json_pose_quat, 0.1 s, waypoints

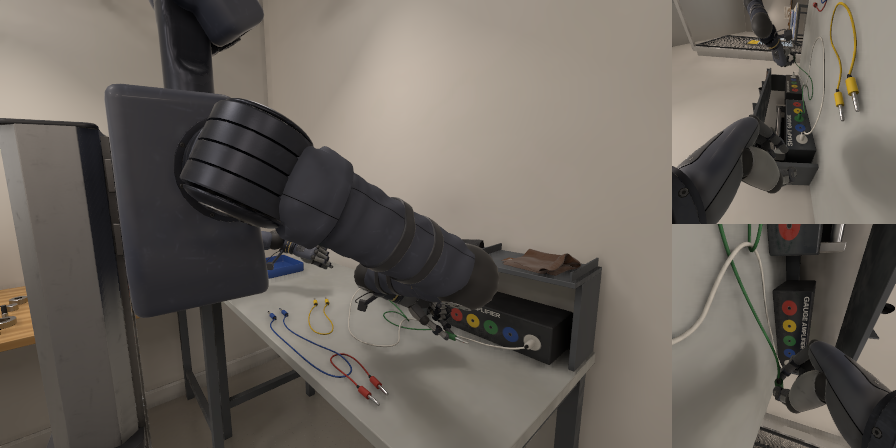R 546 -82 65, 18 -76 -63, 98 20 3, 1, tips 15 35 124, 18 58 126, 6 45 63, -10 43 55, -22 42 51. L 527 446 101, 78 -16 -61, -5 95 -31, 12, tips 15 -28 125, 15 -67 125, 6 -44 74, -10 -41 66, -21 -39 60. Base. Camera -24 -542 432, 51 85 -15, 85 -52 -2
{"right": {"position": [0.546, -0.082, 0.065], "rotation": [0.342, 0.575, 0.696, -0.260], "gripper": 0.001, "thumb": [0.015, 0.035, 0.124], "index": [0.018, 0.058, 0.126], "middle": [0.006, 0.045, 0.063], "ring": [-0.010, 0.043, 0.055], "little": [-0.022, 0.042, 0.051]}, "left": {"position": [0.527, 0.446, 0.101], "rotation": [0.424, -0.092, 0.891, -0.131], "gripper": 0.012, "thumb": [0.015, -0.028, 0.125], "index": [0.015, -0.067, 0.125], "middle": [0.006, -0.044, 0.074], "ring": [-0.010, -0.041, 0.066], "little": [-0.021, -0.039, 0.060]}, "base": [0.000, 0.000, 0.000]}

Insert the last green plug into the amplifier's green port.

{"right": {"position": [0.547, -0.084, 0.069], "rotation": [0.353, 0.543, 0.723, -0.238], "gripper": 0.000, "thumb": [0.017, 0.051, 0.119], "index": [0.019, 0.041, 0.120], "ring": [-0.011, 0.043, 0.055], "little": [-0.021, 0.041, 0.051]}, "left": {"position": [0.527, 0.447, 0.101], "index": [0.015, -0.066, 0.125], "ring": [-0.010, -0.041, 0.065], "little": [-0.021, -0.039, 0.059]}, "base": [0.000, 0.000, 0.001]}
